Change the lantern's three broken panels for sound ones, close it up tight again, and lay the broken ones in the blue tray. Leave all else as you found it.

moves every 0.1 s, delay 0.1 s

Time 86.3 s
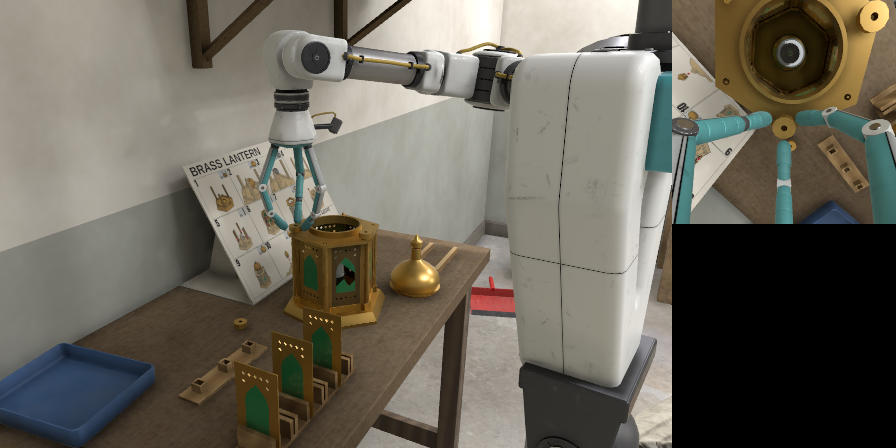C520 R480581484501600498477499403029t500479699i518510700m482510700e571520500

R500499499500575500500e501499500
R500499499500576500500
R500498499500576500500
R500498498500576500500
R500498498500576500500e500499500
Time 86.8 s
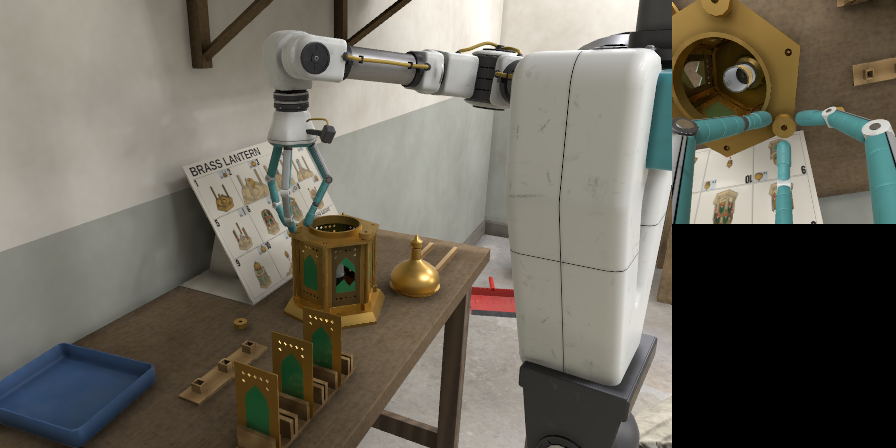C520 R482581484499600499403499477029t500479699i518510700m482510700e571520500

R500499498500576500500
R500499499500576500500
R500499499500575500500e501499500
R500499499500575500500
R500499498500576500500
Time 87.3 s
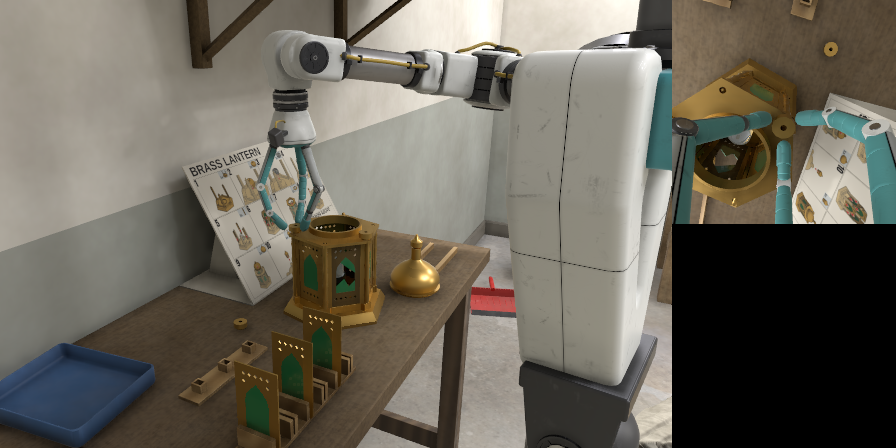C520 R482581483498600500436499577029t500479699i518510700m482510700e570520500

R501500498500576500500
R501501498500576500500e504501501
R501502499500576500500
R500502498501572500500
R500501499501551500500m498501500
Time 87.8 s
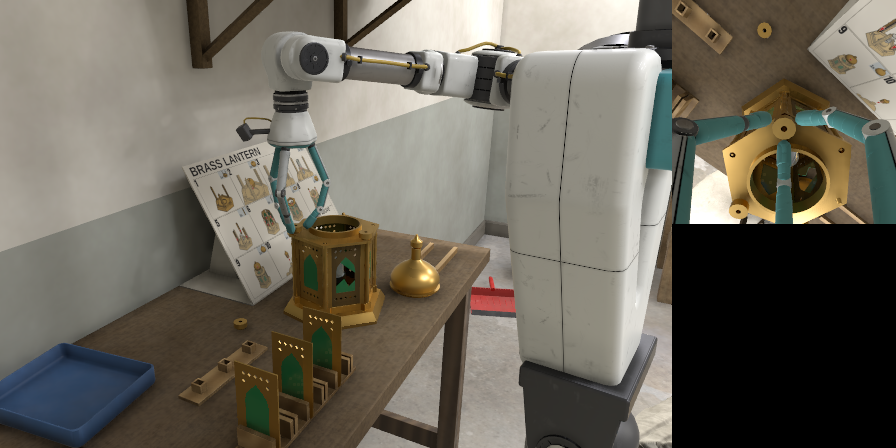C520 R482582482500600501540499591028t500479699i518510700m483510699e571520500

R500500499501527500500
Rm499500500
hold
hold
R500499498500500500500
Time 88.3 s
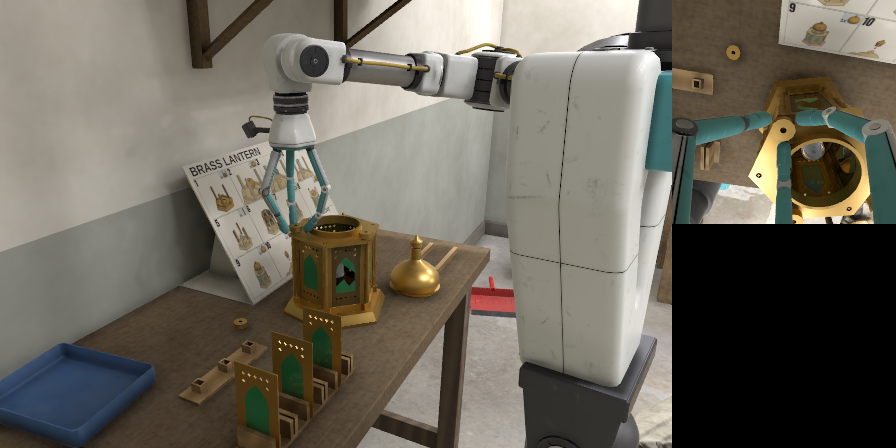C520 R481583482500600502576498565029t500479699i518510700m481510699e571521500

hold
Rt500504500i495498500m504498500
hold
Rt500504500i495498500m504498500
Rt500504500i499499500m504498500
Rm501500500
Rt500502499i495497498m504498498
Rt500506498i488493496m510494496
Rt500511496i483490493m516490494
R500498498500487500500i483490493
